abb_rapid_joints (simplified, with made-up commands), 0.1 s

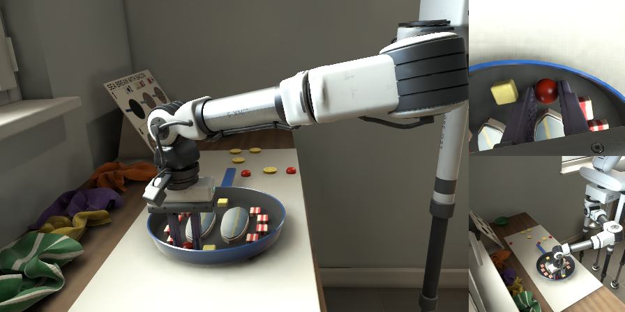R joints -74 99 101 99 83 78 -114, 710 223 32, 0 0 -100, 100 1 0, 25. Torso joints 579. Base. Camera 538 806 391, 12 -94 -31, -99 -11 -6
MoveAbsJ [-73.8,98.6,101.1,99.0,82.9,77.8,-114.4], v10, fine, tool0;
g_MoveTo 24.8;
Set_torso [579.4];
Set_base [0.0,0.0,0.0];

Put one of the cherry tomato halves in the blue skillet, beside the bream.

MoveAbsJ [-73.8,98.6,101.1,99.0,82.9,77.8,-114.6], v10, fine, tool0;
g_MoveTo 39.8;
Set_base [-0.1,-0.1,0.0];
